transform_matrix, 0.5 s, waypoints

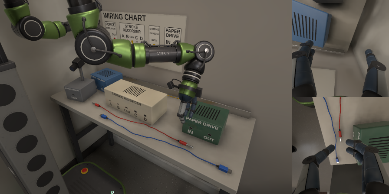R 293 -490 147, 1 -1 -100, 100 2 1, 28, tips 0 -23 145, 12 22 147, -12 22 147. L 494 288 201, 7 5 -100, -14 99 4, 126, tips 0 75 145, 12 -74 147, -12 -74 147. Base. Camera -225 -684 561, 69 50 -52, 58 -82 -2
right matrix: -0.015 1.000 0.014 0.293 1.000 0.015 -0.005 -0.490 -0.006 0.014 -1.000 0.147; gripper: 0.028; thumb: 0.000 -0.023 0.145; index: 0.012 0.022 0.147; middle: -0.012 0.022 0.147
left matrix: -0.988 -0.139 0.073 0.494 -0.136 0.990 0.047 0.288 -0.079 0.036 -0.996 0.201; gripper: 0.126; thumb: 0.000 0.075 0.145; index: 0.012 -0.074 0.147; middle: -0.012 -0.074 0.147
base: 0.000 0.000 0.000

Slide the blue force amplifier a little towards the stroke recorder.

right matrix: -0.015 1.000 0.014 0.293 1.000 0.015 -0.006 -0.490 -0.006 0.014 -1.000 0.147; thumb: 0.000 -0.024 0.146
left matrix: -0.994 0.111 -0.020 0.506 0.110 0.993 0.030 0.313 0.023 0.028 -0.999 0.146
base: 0.000 0.000 0.001
